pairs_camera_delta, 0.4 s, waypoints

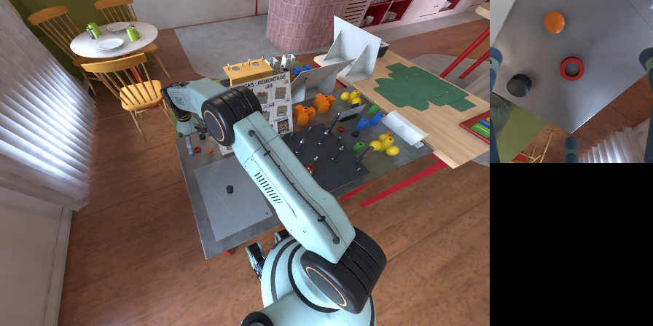R -247 -107 794, 0 53 85, -84 46 -29, 142, tips 0 -82 147, 70 41 147, -71 41 147. Base. Camera 1489, 0 -53 -85

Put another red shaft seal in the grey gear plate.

position x=+0 y=+4 z=+5 grip=-8 thumb thumb_x=+0 thumb_y=+11 thumb_z=+0 index index_x=-7 index_y=-4 index_z=+0 middle middle_x=+7 middle_y=-5 middle_z=+0 | base forward=+0 left=+0 turn_left=+0.0
